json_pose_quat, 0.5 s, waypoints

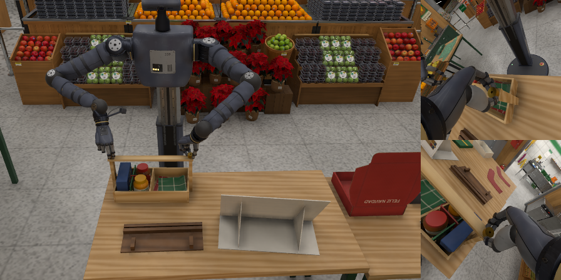R 454 -223 221, 0 0 -100, 95 31 0, 19, tips 14 29 124, 23 63 126, 6 63 124, -10 43 56, -22 42 51. L 449 145 220, 0 0 -100, 75 66 0, 19, tips 16 -29 124, 24 -63 124, 6 -62 124, -10 -43 56, -22 -42 51. Base. Camera 1832 192 1231, -83 3 -56, 1 100 2
{"right": {"position": [0.454, -0.223, 0.221], "rotation": [0.002, -0.589, -0.808, 0.000], "gripper": 0.019, "thumb": [0.014, 0.029, 0.124], "index": [0.023, 0.063, 0.126], "middle": [0.006, 0.063, 0.124], "ring": [-0.010, 0.043, 0.056], "little": [-0.022, 0.042, 0.051]}, "left": {"position": [0.449, 0.145, 0.220], "rotation": [0.001, 0.411, 0.911, -0.002], "gripper": 0.019, "thumb": [0.016, -0.029, 0.124], "index": [0.024, -0.063, 0.124], "middle": [0.006, -0.062, 0.124], "ring": [-0.010, -0.043, 0.056], "little": [-0.022, -0.042, 0.051]}, "base": [0.000, 0.000, 0.000]}

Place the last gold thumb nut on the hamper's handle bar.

{"right": {"position": [0.454, -0.223, 0.220], "rotation": [0.001, -0.874, -0.485, -0.001], "gripper": 0.004, "thumb": [0.018, 0.049, 0.118], "index": [0.021, 0.050, 0.121], "middle": [0.006, 0.052, 0.120], "little": [-0.021, 0.042, 0.051]}, "left": {"position": [0.448, 0.144, 0.220], "rotation": [-0.002, 0.754, 0.657, 0.001], "gripper": 0.004, "thumb": [0.017, -0.055, 0.114], "index": [0.021, -0.049, 0.120], "middle": [0.006, -0.053, 0.120], "ring": [-0.010, -0.042, 0.056], "little": [-0.021, -0.041, 0.052]}, "base": [0.000, 0.000, -0.001]}
